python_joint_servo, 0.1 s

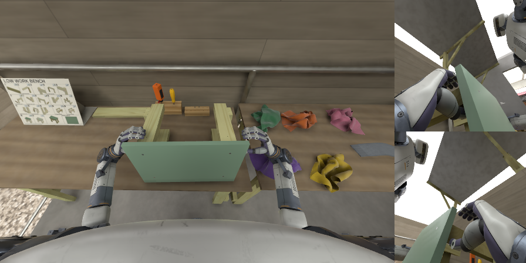R joints 1 14 12 87 139 -92 -74, 413 -187 255, 1 100 -1, 20 1 98, 62, tips 15 8 124, 21 85 125, 4 85 125, -12 86 122, -27 87 109. L joints 2 16 13 83 142 -96 -73, 416 215 253, 0 -100 0, -19 0 -98, 63, tips 16 -7 125, 21 -85 125, 4 -85 125, -13 -87 122, -27 -90 109. Torso joints 756. Base. Head 0 52. Camera 125 0 701, 62 0 -79, 0 -100 0
right.servo_j([0.011, 0.238, 0.209, 1.520, 2.426, -1.611, -1.284])
right.gripper.move(0.062)
right.move_thumb(0.015, 0.008, 0.124)
right.move_index(0.021, 0.085, 0.125)
right.move_middle(0.004, 0.085, 0.125)
right.move_ring(-0.012, 0.086, 0.122)
right.move_little(-0.027, 0.087, 0.109)
left.servo_j([0.039, 0.285, 0.226, 1.448, 2.476, -1.667, -1.278])
left.gripper.move(0.063)
left.move_thumb(0.016, -0.007, 0.125)
left.move_index(0.021, -0.085, 0.125)
left.move_middle(0.004, -0.085, 0.125)
left.move_ring(-0.013, -0.087, 0.122)
left.move_little(-0.027, -0.090, 0.109)
torso.move(0.756)
base.move(0.000, 0.000, 0.000)
head.move(-0.001, 0.907)

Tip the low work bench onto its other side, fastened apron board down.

right.servo_j([-0.005, 0.311, 0.245, 1.552, 2.432, -1.569, -1.238])
left.servo_j([0.023, 0.349, 0.268, 1.477, 2.473, -1.633, -1.231])
left.gripper.move(0.062)
left.move_thumb(0.015, -0.008, 0.125)
left.move_index(0.021, -0.085, 0.126)
left.move_ring(-0.013, -0.086, 0.122)
left.move_little(-0.028, -0.087, 0.109)
head.move(-0.003, 0.907)
